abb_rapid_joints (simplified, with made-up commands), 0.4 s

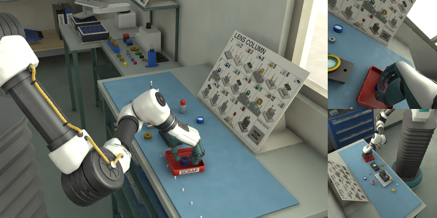R joints -16 41 107 2 -80 80, 337 -499 904, 0 0 -100, 42 -91 0, 30, tips 15 24 125, 21 69 126, 4 69 126, -12 70 122, -27 72 109. Torso joints 459. Base. Camera -526 -709 1593, 82 27 -51, 31 -95 1
MoveAbsJ [-16.0,40.6,107.1,1.9,-79.6,80.5], v10, fine, tool0;
g_MoveTo 29.5;
Set_thumb [15.1,24.4,124.6];
Set_index [21.1,68.6,125.8];
Set_middle [4.1,69.3,125.9];
Set_ring [-12.3,69.5,121.8];
Set_little [-27.3,71.6,109.5];
Set_torso [459.1];
Set_base [0.0,0.0,0.0];

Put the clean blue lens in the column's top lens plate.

MoveAbsJ [-8.4,38.9,105.8,2.7,-83.0,73.7], v100, fine, tool0;
g_MoveTo 34.8;
Set_thumb [15.1,21.4,124.6];
Set_index [21.1,71.5,125.8];
Set_middle [4.1,72.2,125.9];
Set_ring [-12.3,72.4,121.8];
Set_little [-27.2,74.6,109.5];
Set_base [0.0,-0.1,0.0];
